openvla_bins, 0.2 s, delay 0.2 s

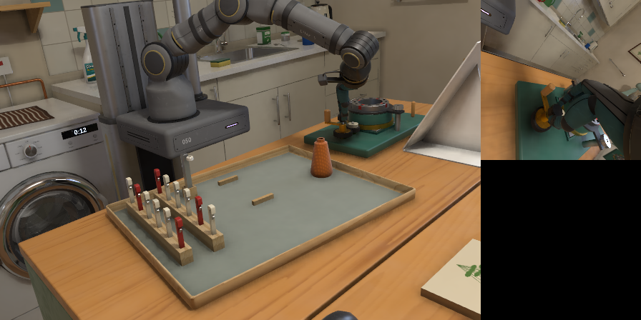R 260 -114 1104, 7 89 45, 6 -45 89, 11, tips 12 23 104, 12 56 105, 6 37 53. Base. Camera 1264, -9 -93 -36

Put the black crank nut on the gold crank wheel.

128 129 128 135 193 153 0 128 128 128 128 128 128 128 128 128 128 128 128
